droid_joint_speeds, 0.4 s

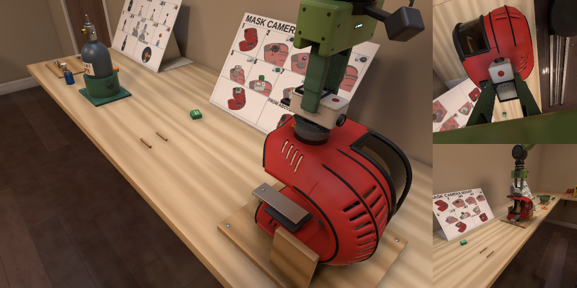R joints 16 32 106 1 43 98, 776 -205 265, -1 1 -100, -91 42 1, 35. Torso joints 655. Camera 382 -217 462, 74 32 -59, 40 -92 1

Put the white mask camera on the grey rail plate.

[0.00, 0.02, 0.00, -0.03, 0.01, 0.05, 0.75, 0.000]
